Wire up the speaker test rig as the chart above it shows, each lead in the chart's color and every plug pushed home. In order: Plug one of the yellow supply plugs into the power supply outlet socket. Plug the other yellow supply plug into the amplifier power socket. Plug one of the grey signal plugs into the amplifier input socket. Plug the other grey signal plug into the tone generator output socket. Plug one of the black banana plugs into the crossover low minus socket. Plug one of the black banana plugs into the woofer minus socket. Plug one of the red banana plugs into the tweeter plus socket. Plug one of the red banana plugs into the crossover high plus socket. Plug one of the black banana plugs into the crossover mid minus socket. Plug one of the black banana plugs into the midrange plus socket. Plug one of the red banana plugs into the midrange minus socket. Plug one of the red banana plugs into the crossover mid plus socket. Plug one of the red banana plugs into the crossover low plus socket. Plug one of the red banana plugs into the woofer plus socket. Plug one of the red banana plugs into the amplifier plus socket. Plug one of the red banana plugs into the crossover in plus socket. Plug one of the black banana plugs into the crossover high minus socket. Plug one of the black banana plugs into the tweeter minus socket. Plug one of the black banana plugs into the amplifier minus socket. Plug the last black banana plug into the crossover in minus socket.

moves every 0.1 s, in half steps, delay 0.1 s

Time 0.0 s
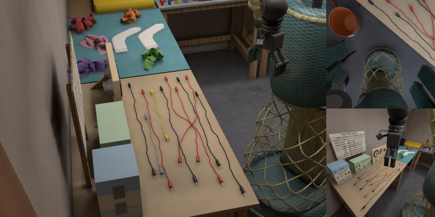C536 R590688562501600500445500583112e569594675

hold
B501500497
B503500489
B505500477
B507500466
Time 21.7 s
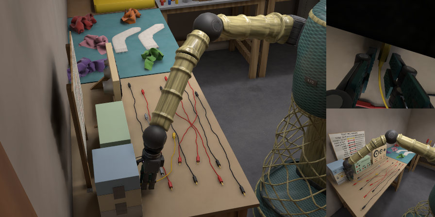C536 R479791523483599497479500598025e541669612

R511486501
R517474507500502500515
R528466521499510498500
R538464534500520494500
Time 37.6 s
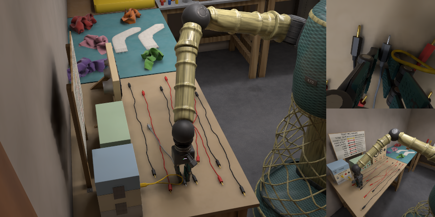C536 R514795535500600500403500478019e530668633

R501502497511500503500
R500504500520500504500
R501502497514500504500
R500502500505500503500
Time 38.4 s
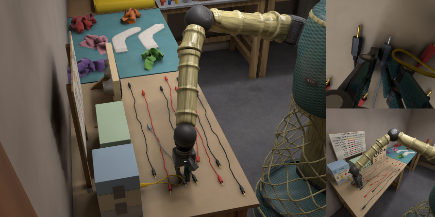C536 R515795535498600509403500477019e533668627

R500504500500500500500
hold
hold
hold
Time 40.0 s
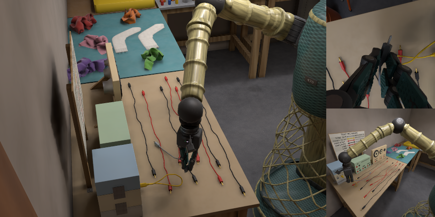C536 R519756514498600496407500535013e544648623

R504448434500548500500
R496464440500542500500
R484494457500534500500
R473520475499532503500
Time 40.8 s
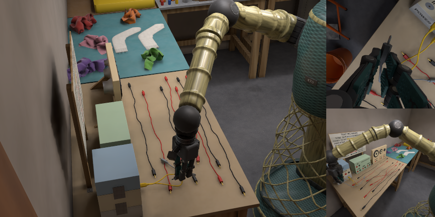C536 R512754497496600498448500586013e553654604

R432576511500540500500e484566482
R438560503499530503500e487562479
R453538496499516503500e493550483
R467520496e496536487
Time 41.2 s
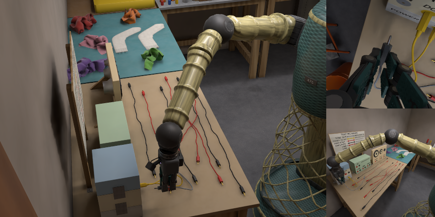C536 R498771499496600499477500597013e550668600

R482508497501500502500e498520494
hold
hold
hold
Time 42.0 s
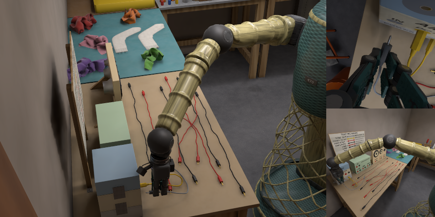C536 R491775498495600499479500598013e549676597

R484498497
R486498496501500502500
R489496497499502509500
R495494497498502513500
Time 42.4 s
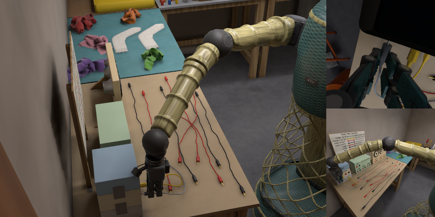C536 R487775497495600499479500598013e549680596

R496486499497500516500
R496486499495500518500
R494488500
hold
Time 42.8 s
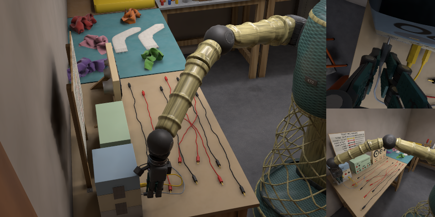C536 R487775497486599497479500598013e550674596

R496496499
hold
hold
R496498499499498503500
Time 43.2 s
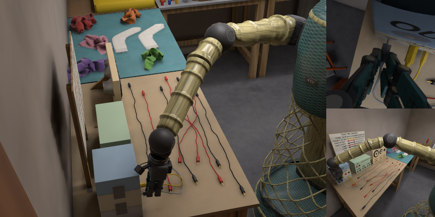C536 R486774497484599497480500598012e551673596

R491500499499498504500
R489500497498500507500
R488498495498500507500
R484498497498500507500
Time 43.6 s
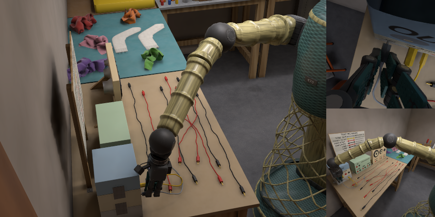C536 R485774496482598496479500598012e551673596

R482498495498500507500
R484498497
hold
hold
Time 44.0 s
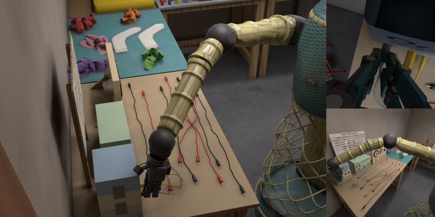C536 R484774496480598496480500598011e551674595

R495498497
R500498500500500500513
R502500499
hold
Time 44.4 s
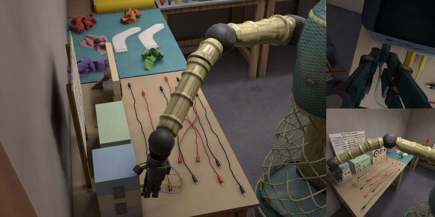C536 R484774496481598496480500598022e551673595

hold
R504496499
R511486501
R518476509500500500515
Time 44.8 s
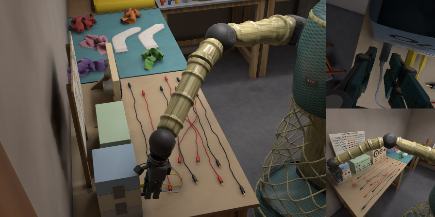C536 R485774496480598496480500598025e551673595

R531466526499508498500e500446525
R547466542500518494500e499434536
R555472566501530485500
R557482587501542477500
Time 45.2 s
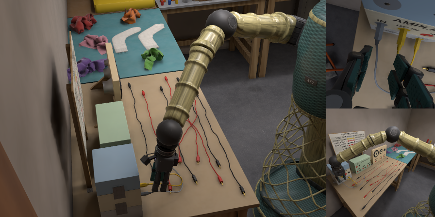C536 R493768503483598498489501599040e552662600

R549492600499550477500
R535502604498554480500
R523510606498556486500e488448567
R514516605500554494500e495452556
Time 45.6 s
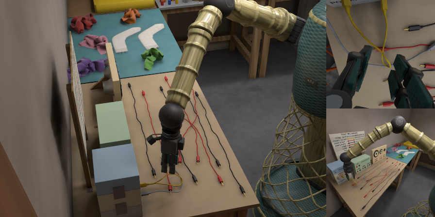C536 R502767524497600499526501596040e550646614

R507524609501554496500
R500532605501550497500
R496546587502542499500
R495554564502530499500
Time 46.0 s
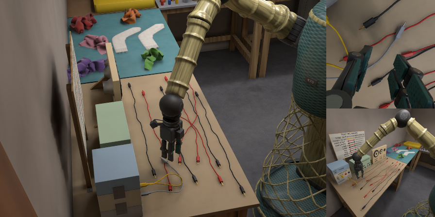C536 R503773547499600500561501579040e550637625

R497548537502516499500
R499534515
R499520504500500500500e490514501
hold
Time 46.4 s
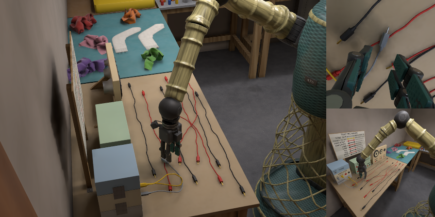C536 R502782554499600501569500573040e549638625

hold
R502498499
hold
hold
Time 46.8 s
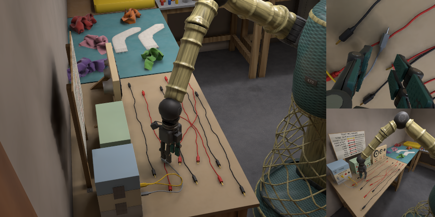C536 R502782554499600501569500573040e548639626

R497510503495502504479
R496522506488504510500
R496532506487506512500
R496534506487506511500
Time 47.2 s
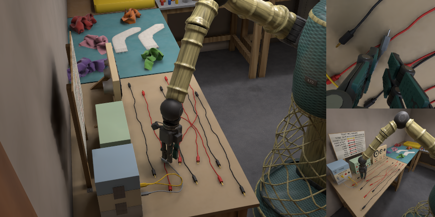C536 R502786555494600495570507571019e548639626

R497536503492504507500
R496532501
R497524499
R499516498
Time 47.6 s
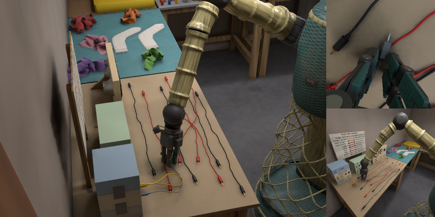C536 R501793555490599491572513569019e549641623

hold
hold
R501500497500500500481
hold
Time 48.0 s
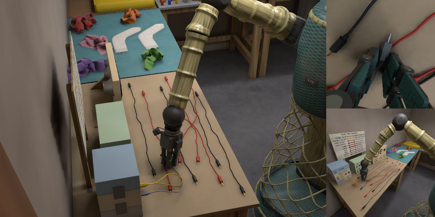C536 R501795555490599491571513569019e548642622

hold
R501498502
hold
hold
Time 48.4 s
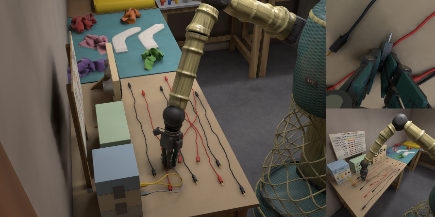C536 R501795555490599491572513569013e548642622

hold
R501484497502498499500
R504464492505494496500e499488517
R515446474512484490500e495492518
R525442454517474486500e495504504
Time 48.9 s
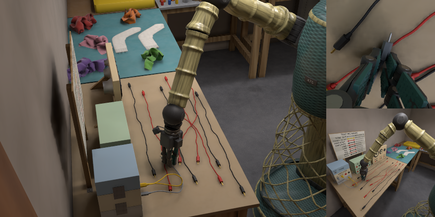C536 R501791554491599492570512570013e548641623

R533452433513464489500e503510482
R541468418509456495500e507516468
R547484411504450499500
R549496411500446500500
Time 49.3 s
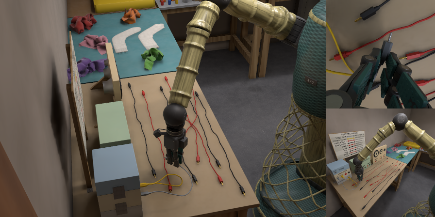C536 R508781541499600501550500587013e549642621

R547506411500446500500
R547514410500446500500e504544455
R543524411500450500500
R538534414497454499500
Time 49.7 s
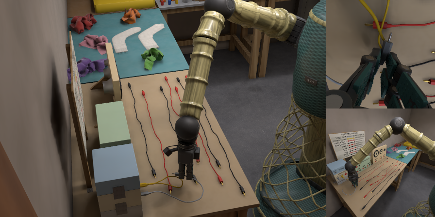C536 R518782522499600501511499599013e551650611

R524544425497462499500
R510550440498470501500
R495542464498484501500
R486528483498494501510
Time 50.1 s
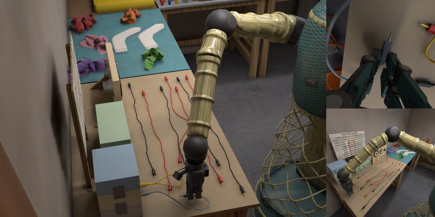C536 R524791505499600501482499598013e552663600

R488510495498498501506
R497502499
R500500500
Re493506504
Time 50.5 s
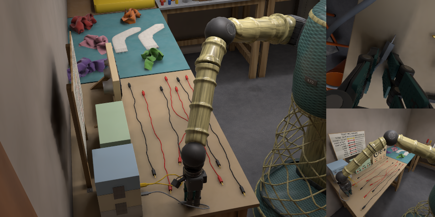C536 R522794503499600500479500598019e551668598

R498502501503500489500
R496504501504500480500
R496504501503500484500
R500502500502500493481
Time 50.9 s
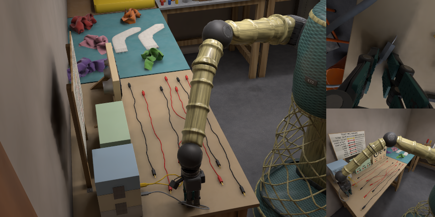C536 R521795503507600501479500598019e548673600

hold
hold
hold
hold
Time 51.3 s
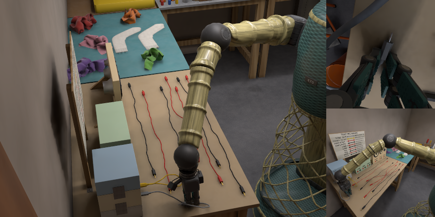C536 R521795503510599502479500598013e547675600

hold
R497484499
R497460499
R491426499
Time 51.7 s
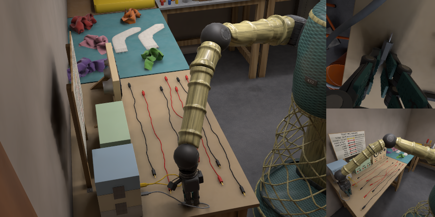C536 R521794503510599502479500598013e547674600

R482402497
R469386495e502458518
R461384496e500466519
R449390493e503478510
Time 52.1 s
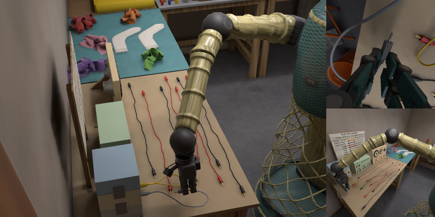C536 R517774502509600502479500598013e548664603

R436398491e504494499
R427430488
R420462486
R433488486
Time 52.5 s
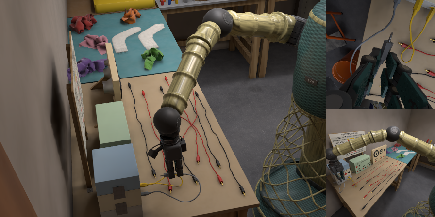C536 R504753500510599502479500598013e549663603

R455500489500500500500
R479502494
hold
R500500500
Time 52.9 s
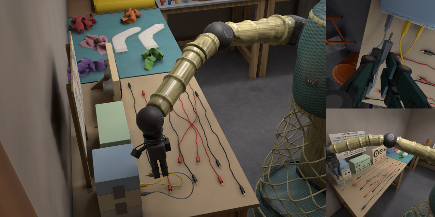C536 R493751498511599502479500598013e549673598

hold
hold
R491506497500498500500
R481510493500496500500
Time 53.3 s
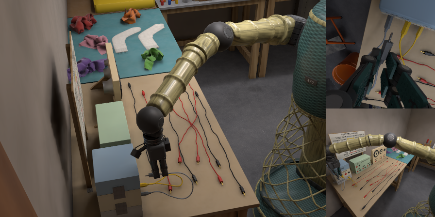C536 R492751498510599502478500598013e549673598

R480510492
R482502495
R485498499
R487498498
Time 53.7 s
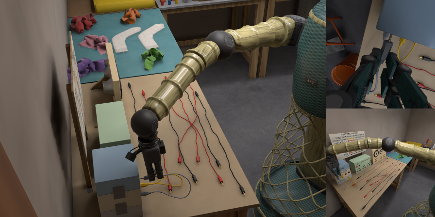C536 R488753497510599502477500597013e550680594

R489500497
R491500497
hold
hold
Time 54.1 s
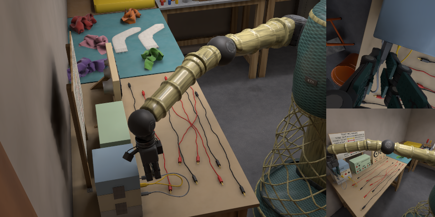C536 R486753497511599503477500597013e552684591

hold
hold
R493498498
R489498497501500502500
R489500497499500504500
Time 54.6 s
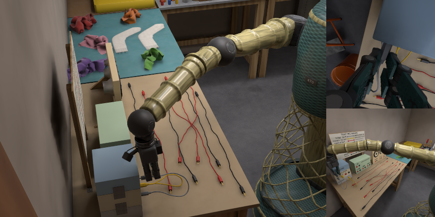C536 R486753496511599503477500597013e552686590

R486500496
R482498497497498505500
R480498496
hold
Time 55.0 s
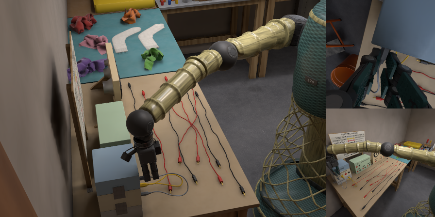C536 R484753496509600503477500597013e553688589

hold
hold
R493498498499500503500
R499500498501500502512
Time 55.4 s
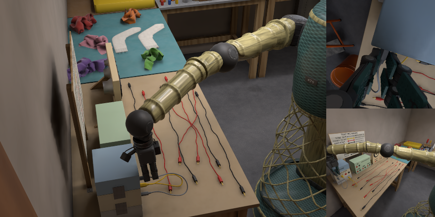C536 R484753496510599503477500597013e554690588

R500500500
R500500500500500500500
hold
R503498497
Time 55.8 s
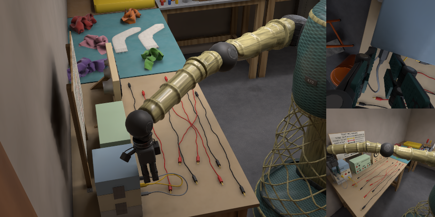C536 R484753496510599503478499597025e553689588

R509488501
R517478507501498502515
R526470521499492503500
R537472530499484503500e473400567
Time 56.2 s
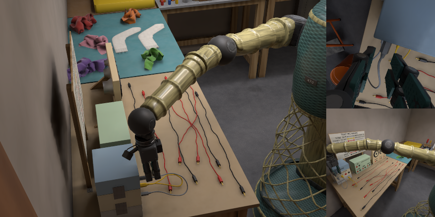C536 R486750497509600503476499597038e552683591

R540480546497474503500
R544490557496462506500
R536500568496454506500
R528510573496450506500
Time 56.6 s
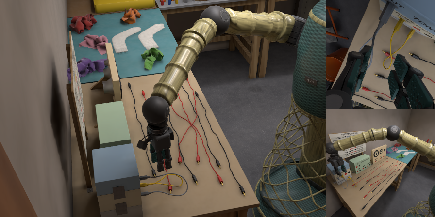C536 R495747508504600502455500589040e547661608

R517522572497448505500
R507528569497446503500e469480579
R498530566498446501500e465498574
R491534564500448500500e466508565
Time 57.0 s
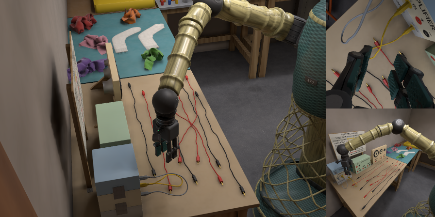C536 R498752523499600500423500564040e541650626

R485536559500448500500e468516557
R480540557502446499500e468526552
R473544555502446499500
R468548552502446499500
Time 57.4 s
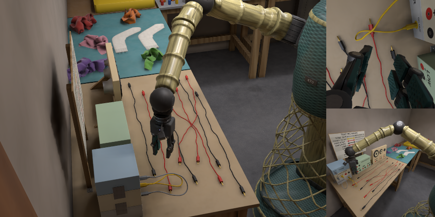C536 R495760536499600499404499529040e534653639

R463552550500448500500
R460560544499450498500
R461562536500456500500e472554526
R466560526500466500500
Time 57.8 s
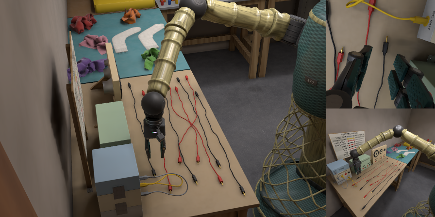C536 R486772546500600499400500490040e528662648

R476550516500480500500
R487538506
R496522501501498502500
hold
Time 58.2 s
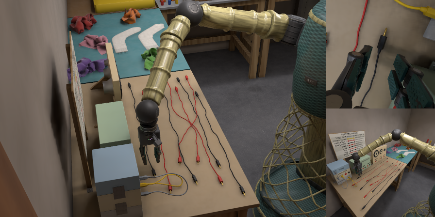C536 R482783549500600499403500477040e525671649

hold
R504510501500502500482
R508524499502502499500
R508536499
